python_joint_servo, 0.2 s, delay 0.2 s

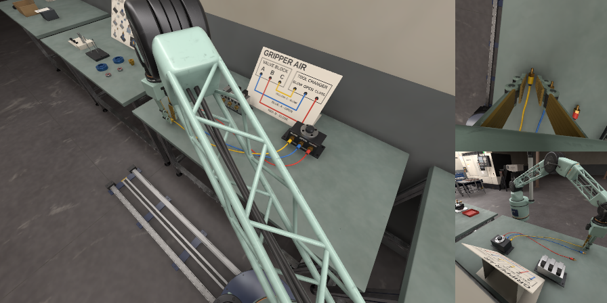R joints -69 64 58 0 58 -25, 390 960 28, 0 0 -100, 100 7 0, 27. Torso joints 162. Base. Camera 35 257 730, 44 37 -82, 65 -76 0
arm.servo_j([-1.212, 1.123, 1.012, -0.001, 1.011, -0.432])
arm.gripper.move(0.027)
torso.move(0.162)
base.move(0.000, 0.000, 0.000)

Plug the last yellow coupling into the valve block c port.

arm.servo_j([-1.213, 1.124, 1.016, -0.001, 1.004, -0.430])
arm.gripper.move(0.000)
